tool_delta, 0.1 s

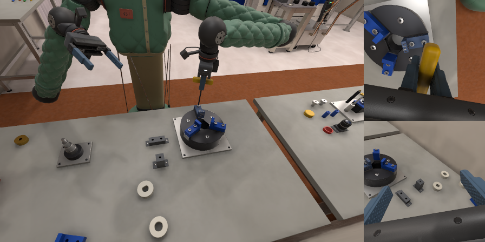R -231 308 489, 72 36 -59, -43 -44 -79, 110. L 110 420 557, 0 100 1, 19 -1 98, 17. Camera 648, 5 76 65, 100 -6 0

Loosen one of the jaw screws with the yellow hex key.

R500500500500500500500 L501500500500500552483
